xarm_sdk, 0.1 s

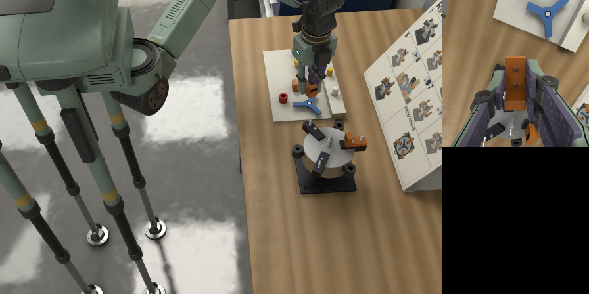R 641 -44 189, 0 1 -100, 94 34 0, 21. Base. Camera 409 -854 1009, 1 61 -79, 100 -6 -4
arm.set_servo_cartesian([641.1, -44.1, 189.0, 180.0, -0.4, 110.0])
arm.set_gripper_position(151)
base.move(0.0, 0.0, 0.0)

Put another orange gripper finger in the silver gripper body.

arm.set_servo_cartesian([644.9, -94.9, 186.0, 180.1, 0.1, 116.5])
arm.set_gripper_position(85)
base.move(0.0, 0.1, 0.0)
